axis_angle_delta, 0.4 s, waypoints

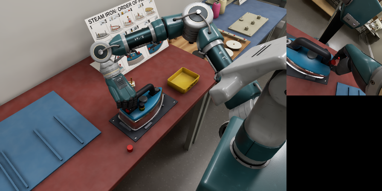R 446 -89 104, 0 0 -100, -96 27 0, 5, tips 15 34 124, 15 63 126, 7 44 64, -10 42 57, -21 41 51. Base. Camera 113 308 707, 38 -57 -72, -83 -56 0

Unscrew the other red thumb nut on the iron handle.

position: 0.0 -0.1 0.0; rotation: -0.01 -0.01 1.00 16.2; gripper: 0.0; thumb: 0.1 1.0 -0.3; index: 0.2 -1.3 -0.4; middle: 0.0 0.1 -0.1; ring: 0.0 0.1 -0.1; little: 0.0 0.1 0.0
base: 0.0 0.0 0.0
